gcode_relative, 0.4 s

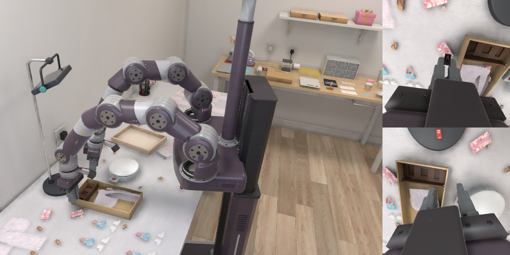R 503 -64 113, 15 -1 -99, 7 -100 2, 43. L 538 108 89, 0 0 -100, -27 -96 0, 11. Base. Camera 139 1024 986, -4 -86 -51, -100 0 7

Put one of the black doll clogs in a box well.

T1 G91 G1 X-6.7 Y-17.8 Z5.2 A0.4 B2.2 C6.0 S39.9
T2 G91 G1 X-0.4 Y-15.5 Z-3.3 A0.0 B0.0 C0.0 S7.6
